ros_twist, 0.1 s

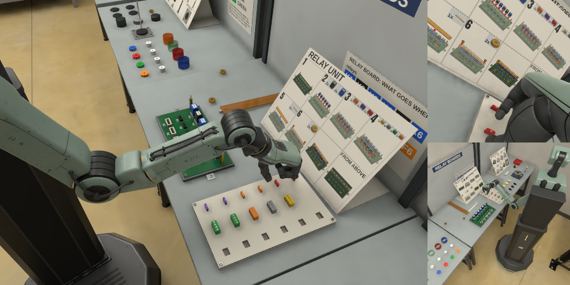R 352 601 59, 2 4 -100, 40 92 4, 16, tips 19 31 149, 20 82 150, 8 52 89, -13 49 80. Base. Camera 718 96 784, -56 43 -71, 61 79 -1

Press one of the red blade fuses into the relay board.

twist: {linear: {x: 0.011, y: 0.002, z: -0.080}, angular: {x: 0.00, y: 0.00, z: 0.00}}
gripper: {position: 0.017}
thumb: {thumb_x: 0.000, thumb_y: 0.000, thumb_z: 0.000}
index: {index_x: 0.000, index_y: 0.000, index_z: 0.000}
middle: {middle_x: 0.000, middle_y: 0.000, middle_z: 0.000}
ring: {ring_x: 0.000, ring_y: 0.000, ring_z: 0.000}
cmd_vel: {linear: {x: 0.000, y: 0.000}, angular: {z: 0.00}}
